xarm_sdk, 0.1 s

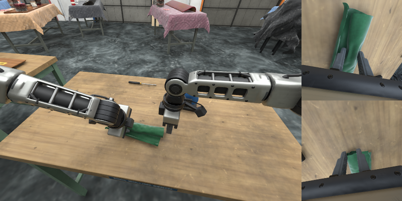R 418 -56 917, 0 0 -100, -98 21 0, 24. L 447 117 875, 44 -9 -89, 87 -17 45, 30. Base. Camera 123 4 1327, 73 3 -68, 5 -100 0
right.set_servo_cartesian([417.5, -56.0, 917.3, -179.9, 0.0, -101.9])
right.set_gripper_position(187)
left.set_servo_cartesian([446.8, 116.8, 875.3, 153.1, 0.3, 78.6])
left.set_gripper_position(234)
base.move(0.0, 0.0, 0.0)

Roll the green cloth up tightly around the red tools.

right.set_servo_cartesian([417.6, -56.1, 917.3, -179.9, 0.0, -101.9])
left.set_servo_cartesian([444.7, 117.7, 874.3, 153.1, 0.3, 78.1])
left.set_gripper_position(211)
base.move(-0.1, 0.1, 0.0)
